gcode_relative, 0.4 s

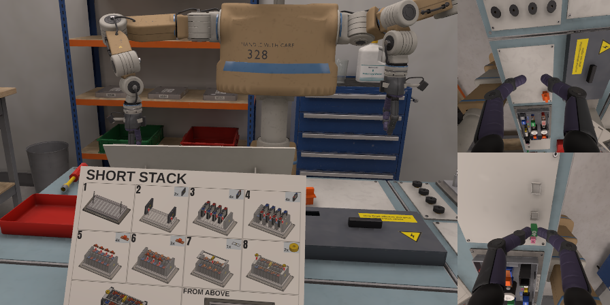R 262 -458 75, 1 0 -100, -100 -5 -1, 5, tips 0 -10 145, 0 11 146. L 347 330 226, 0 0 -100, 100 0 0, 24, tips 0 20 146, 0 -20 146. Base. Camera 1551 25 537, -94 -12 -32, -13 99 1

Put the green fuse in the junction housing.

T1 G91 G1 X0.8 Y95.6 Z19.5 A0.0 B0.9 C-0.1 S0.0
T2 G91 G1 X0.5 Y0.5 Z-0.3 A0.0 B0.0 C0.0 S24.3
